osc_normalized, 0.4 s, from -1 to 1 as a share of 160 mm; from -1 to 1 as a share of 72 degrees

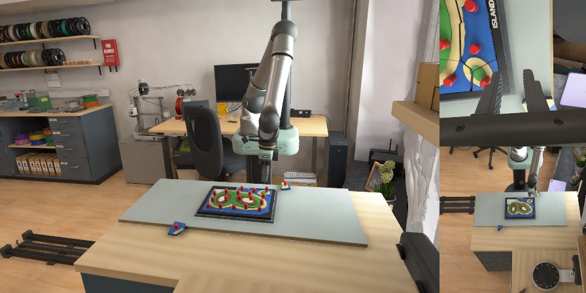R 418 83 73, -1 -8 -100, -100 6 0, 25. Base. Camera 1441 170 544, -92 -24 -31, -23 97 -6

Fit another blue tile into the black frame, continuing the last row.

[-0.176, 0.407, -0.003, 0.049, 0.005, 0.307, 0.55, 0.000, 0.000, 0.000]
